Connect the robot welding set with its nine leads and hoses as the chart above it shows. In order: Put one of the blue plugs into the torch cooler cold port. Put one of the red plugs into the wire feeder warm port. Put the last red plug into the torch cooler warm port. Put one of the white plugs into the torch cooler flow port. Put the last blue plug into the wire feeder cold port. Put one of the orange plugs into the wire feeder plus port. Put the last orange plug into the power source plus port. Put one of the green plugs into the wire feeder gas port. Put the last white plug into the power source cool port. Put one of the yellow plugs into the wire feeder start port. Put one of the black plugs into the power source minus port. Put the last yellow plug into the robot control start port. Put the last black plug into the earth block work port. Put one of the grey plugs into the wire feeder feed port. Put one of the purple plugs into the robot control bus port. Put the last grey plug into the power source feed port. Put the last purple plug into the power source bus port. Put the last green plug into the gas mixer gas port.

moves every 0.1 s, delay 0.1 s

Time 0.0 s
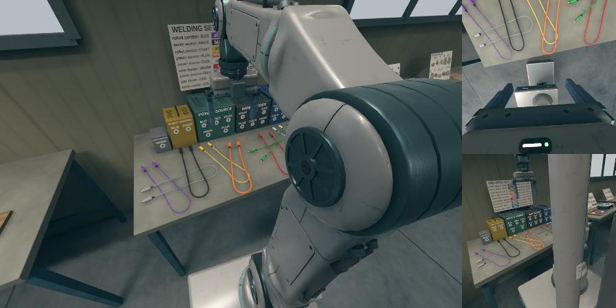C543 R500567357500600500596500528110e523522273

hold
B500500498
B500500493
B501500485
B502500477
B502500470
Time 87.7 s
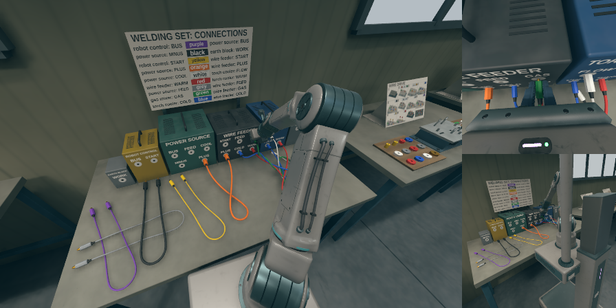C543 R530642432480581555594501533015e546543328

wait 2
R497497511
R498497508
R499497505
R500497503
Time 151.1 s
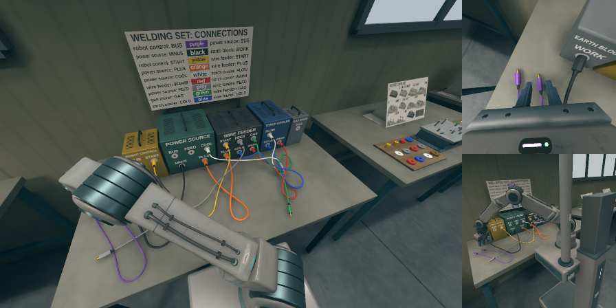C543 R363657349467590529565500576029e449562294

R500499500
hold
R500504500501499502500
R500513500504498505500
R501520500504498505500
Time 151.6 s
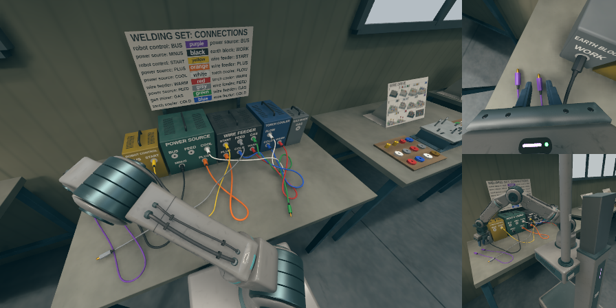C543 R363657349466590529565500576029e449562294

R500523500503499503500
R500522501
R500521500
R500514500
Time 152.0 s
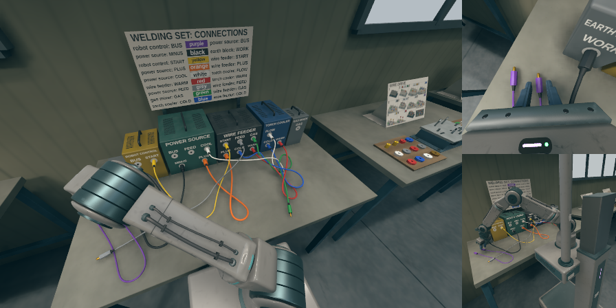C543 R363666349462587532564500577029e447565293

hold
hold
hold
R501500500500500501471
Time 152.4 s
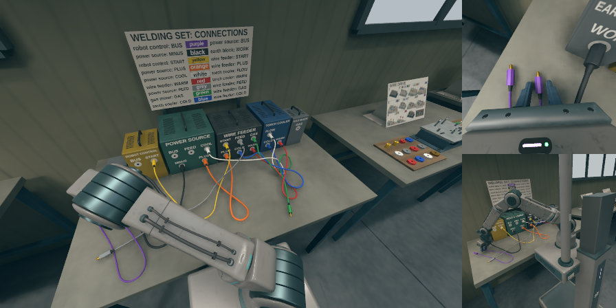C543 R363670349461587532564500577029e446567294

hold
R500500500500500500500
hold
hold
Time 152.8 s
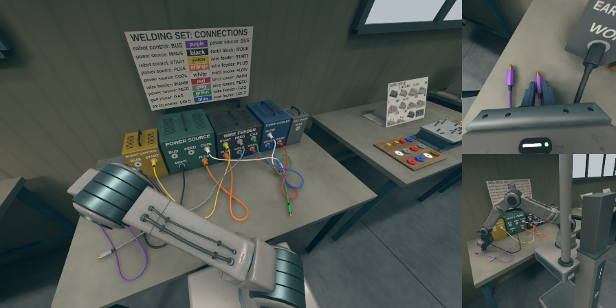C543 R363670349461586532564500577015e446567294

hold
R506488503500502500500
R512476507500505500500
R518463512500508500500
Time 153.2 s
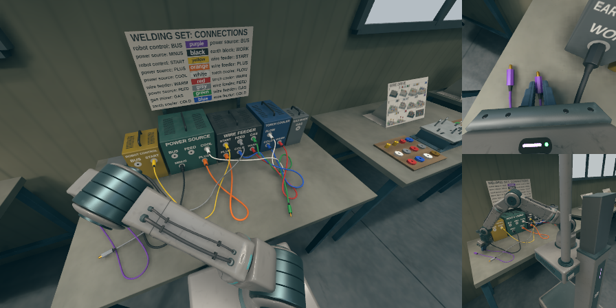C543 R364669350461586532564500577015e447566293

R523459515500511500500
R530460519500514500500
R537466522500517500500
R539474525500519499500
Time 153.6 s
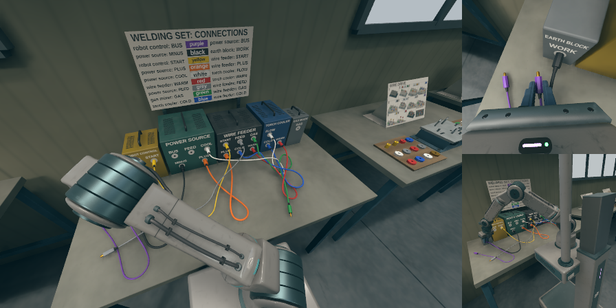C543 R373653356466586538575500566015e453556290

R539480526500519499500
R538484524500518500500
R535486523500516500500
R523490520500512500500
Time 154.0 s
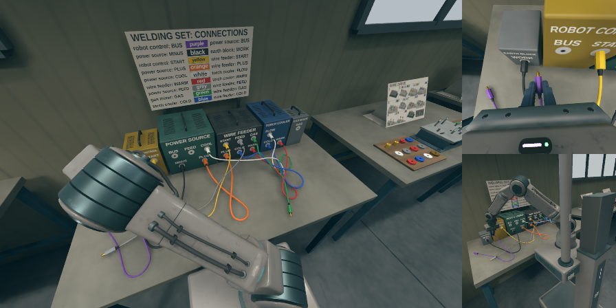C543 R389644366477586545590500544015e458550286

R512494517500507499500
R504498511
R501499504501501500500
hold
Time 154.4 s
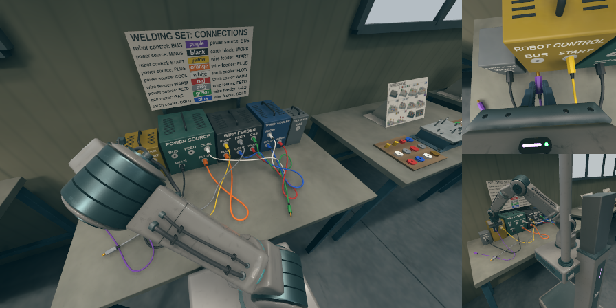C543 R396641373483586547594500533015e458550287

hold
hold
hold
R498499507
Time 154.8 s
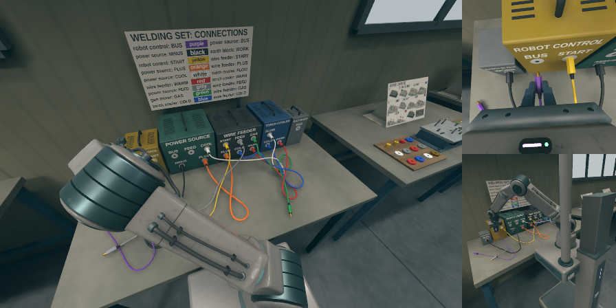C543 R396641373483586548594500533015e458550286

R496499513
R495500516
R496500513
R496499512
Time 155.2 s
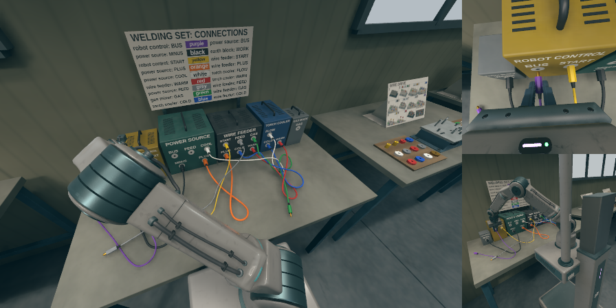C543 R394641378483586548594500533015e457552289

R496500511
R496500513
R495500514
R495500513501500501500
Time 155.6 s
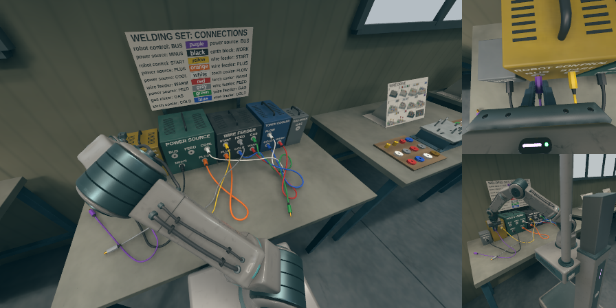C543 R393641381484587547595500533015e456554294

hold
hold
R498500503
R500500499
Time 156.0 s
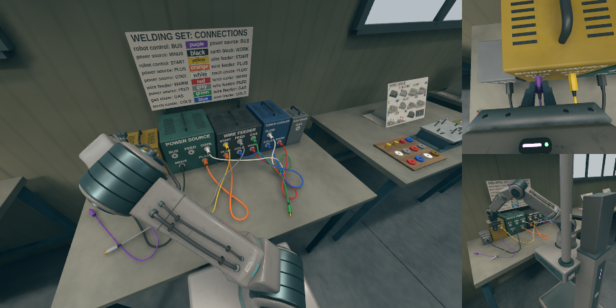C543 R392641382485587547595499533015e455555295

R501500498
R501499499
hold
R501499499
hold
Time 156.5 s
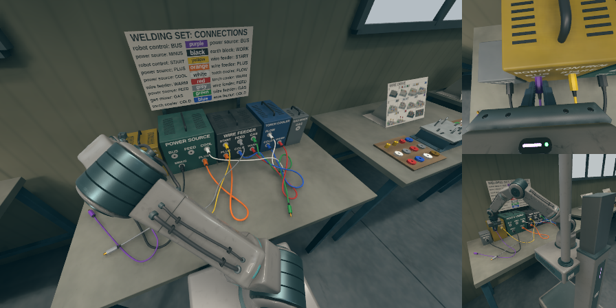C543 R393641381483586548594500533015e456554293

R501499499500500500514
hold
hold
hold
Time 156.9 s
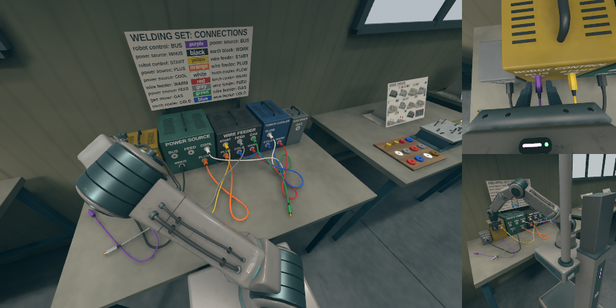C543 R393641381483586548594500533029e456553293

R500495497
R502483490500499500500e506491489
R503477483500494500500
R501483476500487500500
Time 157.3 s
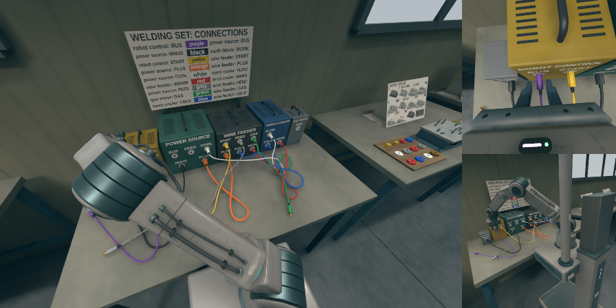C543 R393636378482586547594500534029e458552291

R500494475500482500500
R498503474500480500500
R497507473500480500500
R497510472500480500500
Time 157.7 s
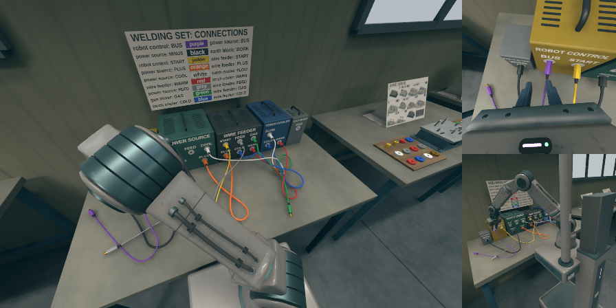C543 R393635367471586542582500557029e466544289

R497510472500480500500
R498510473500480500500
R498510473500480500500
R498511472500479500500
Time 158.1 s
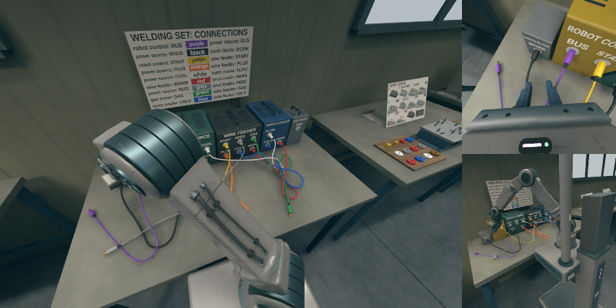C543 R391639356460586532563500578029e473540292

R498511472499479500500
R498510472499480500500
R498511472500480500500
R498511471500479500500
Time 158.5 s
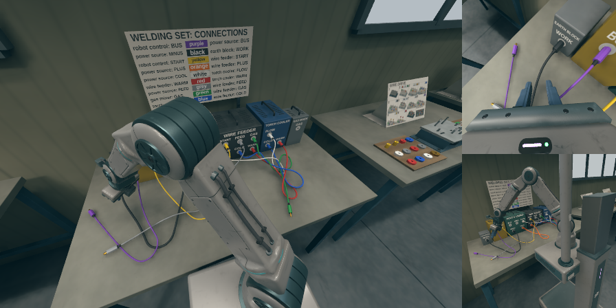C543 R390643344453586519537500593029e479538299

R499511472500479500500
R499510473500480500500
R499511471499480500500
R499511471499480500500
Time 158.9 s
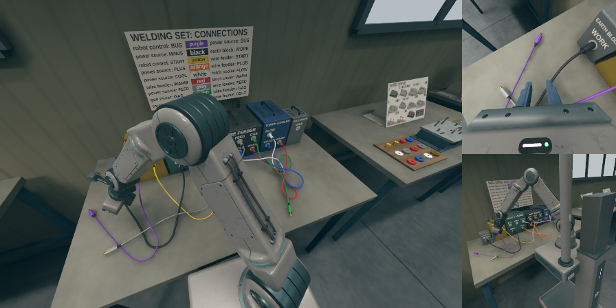C543 R390648332450586505509499600029e482539307

R500511472500479500500
R500511472500479500500
R500511472500480500500
R500510472499480500500
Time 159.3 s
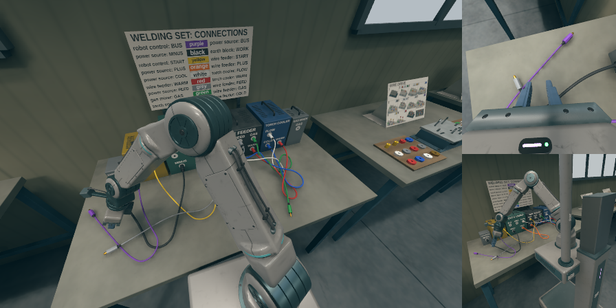C543 R390652321451586490479499598029e484542315

R500509472499480500500
R500509474500481500500
R500508477500483500500
R501506482500487500500
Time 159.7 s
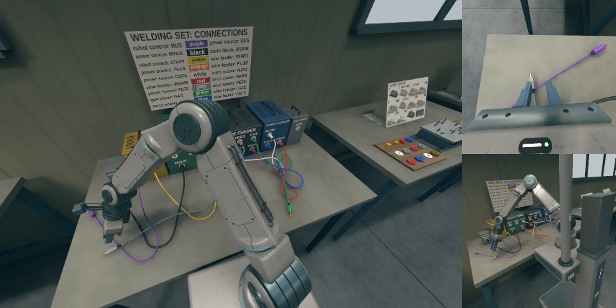C543 R389656309455586476453500588029e483547322

R501504489500492500500
hold
hold
hold
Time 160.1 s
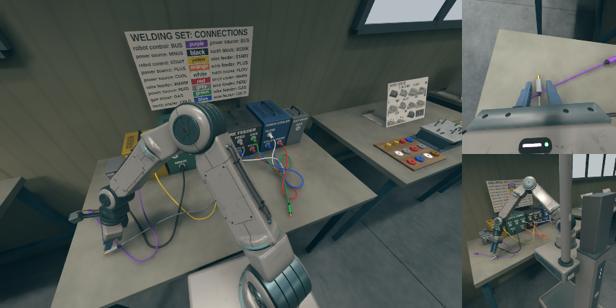C543 R390658305458586472444500583029e481550324

R500507498500502500495
R500515496500503500500
R500518496500503500500
R500515499
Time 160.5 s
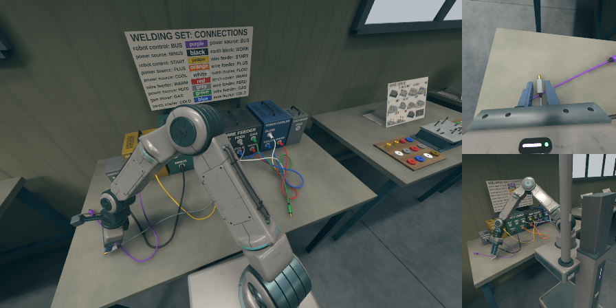C543 R390662304457586473446500584024e480550324

R500513500
R500513500
R500513500
R500511500
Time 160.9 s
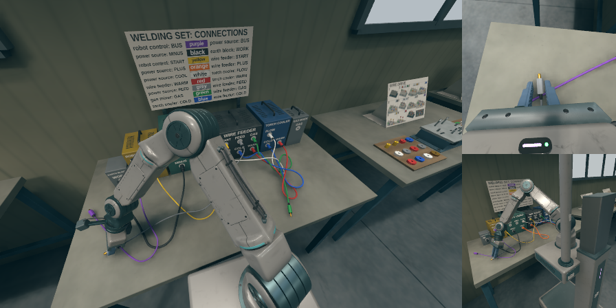C543 R390668304457586474447500585024e477554325

R500507500
hold
hold
hold
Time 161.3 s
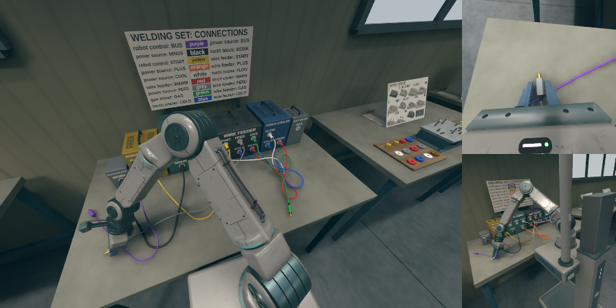C543 R389670304457586474447500585024e476555326

R500499500500500500476
hold
hold
hold
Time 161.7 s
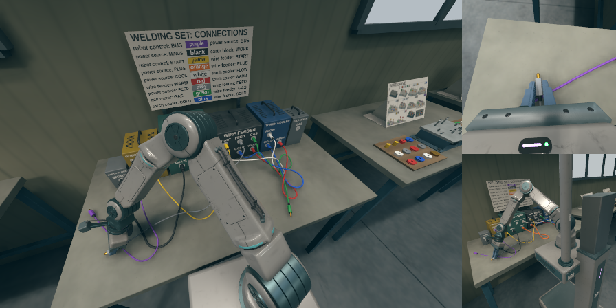C543 R389670304457586474447500585014e476555326

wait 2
R504488505500503500500
R509475509500507500500
R514462513500510500500
R516455515499512500500
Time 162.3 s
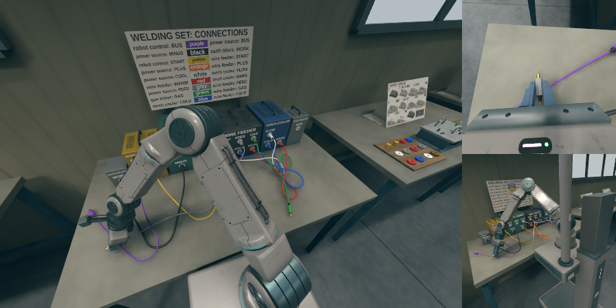C543 R392663306455586476453500588014e479551324

R517451518499513500500
R518451519500513500500
R520455522500515500500e531471467
R521461525500517500500
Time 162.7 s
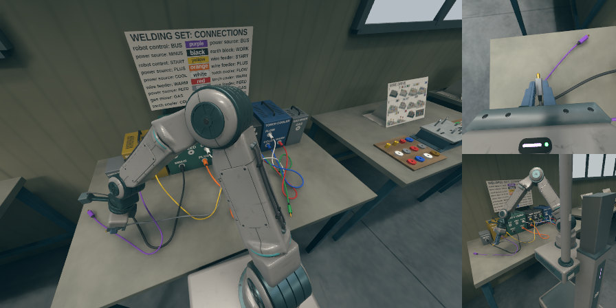C543 R399643314451586485470500595014e493538315

R523472529500518500500
R523482532500519500500
R523490533500519500500
R523495533500519500500
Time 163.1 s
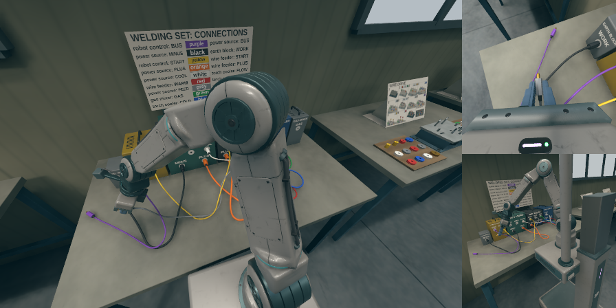C543 R410632328449586500500500600014e505529301

R524498533500519500500
R524500533500519500500
R524500533500519500500
R524500533500520500500
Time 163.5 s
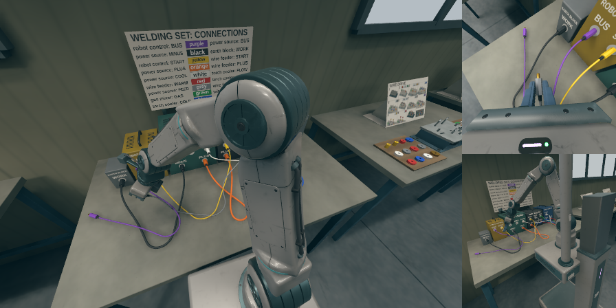C543 R418632340450586512524500597014e508527298

R525500533500520500500
R525500533501519500500
R525500533501519499500
R525500533500519499500
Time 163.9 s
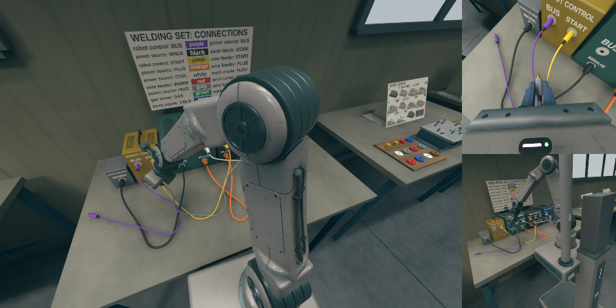C543 R428632354455586525550500587014e509526295

R524500534500519500500
R525502534500519500500
R525504535501520500500
R524507535501520500500
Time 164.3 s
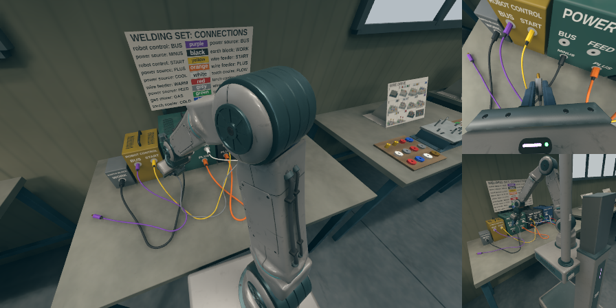C543 R439632368464586536572500570014e507527295

R524510536500519500500
R524512537500519500500
R523514537500519500500
R520514534501517500500
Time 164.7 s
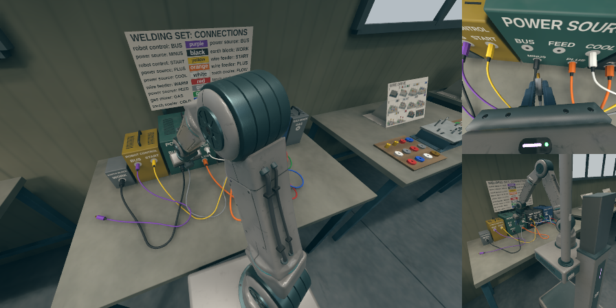C543 R449637382475586545588500547014e501529299

R513510529501512500500
R506506522500507500500
R502502512
R501501504
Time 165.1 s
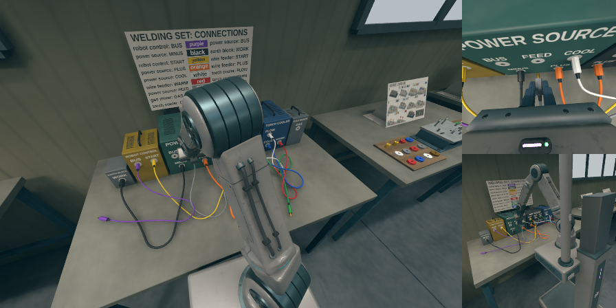C543 R453641394483586549594500533014e494533304

hold
hold
hold
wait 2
R497500507
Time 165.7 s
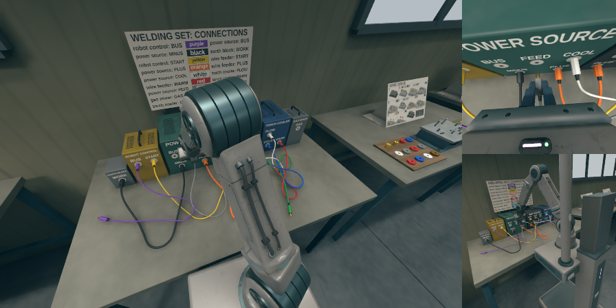C543 R453641394482586549594500533014e494533305

R495499513
R494500515
R495500513
R496500512
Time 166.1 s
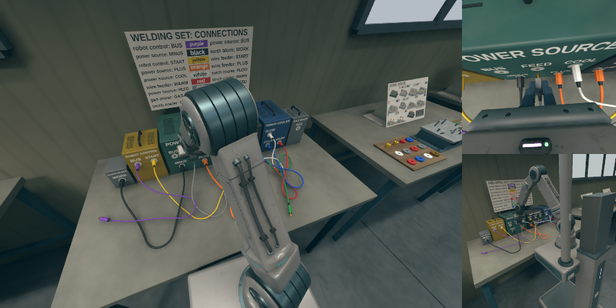C543 R452641398483586549594500533014e493535308

R496500512
R496499512501500500500
R496499513
R496500512
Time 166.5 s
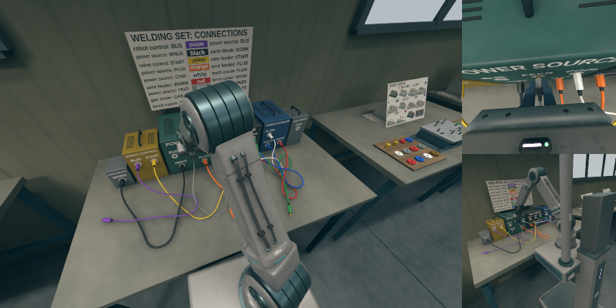C543 R450641402483586548594500533014e492537312

R497500509
hold
hold
R499499503
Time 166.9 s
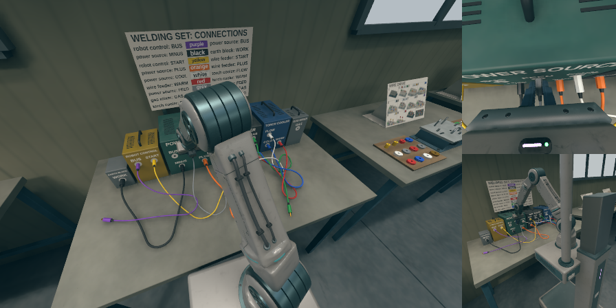C543 R450641403483586547594500533014e492537313

R501499499
R501499498
hold
hold
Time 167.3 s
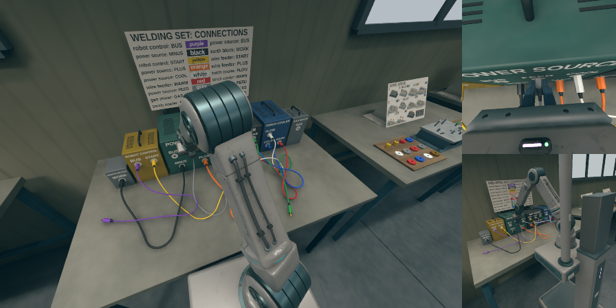C543 R450641402483585549594500533014e492536311

R500500500
hold
hold
hold
R501500499500500500515
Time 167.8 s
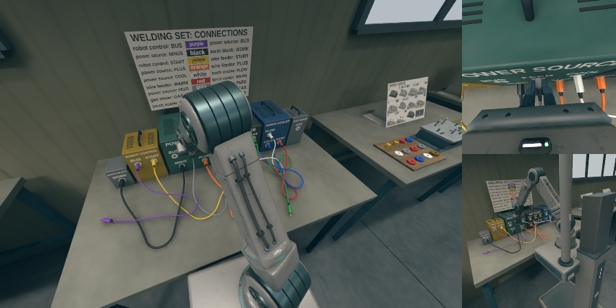C543 R450641402483585549594500533014e492537311

hold
hold
hold
R500496498
R500485491500499500500
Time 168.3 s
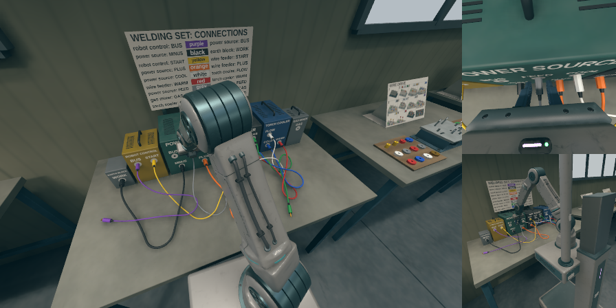C543 R450641402483585549594500533029e492536311

R495479481500497500500
R483480469499492500500
R470488462498487499500
R462495459498484499500
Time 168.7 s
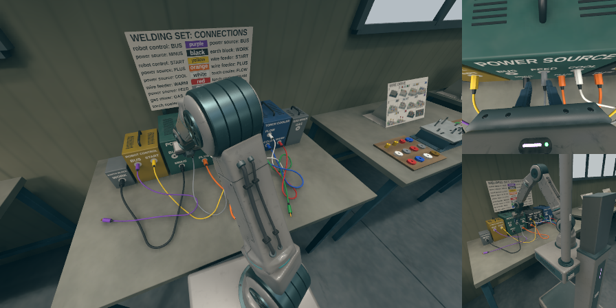C543 R447634395480585548592500538029e495533305

R459500460499483499500
R458503461499483499500
R457506463499483499500
R456509464498483499500
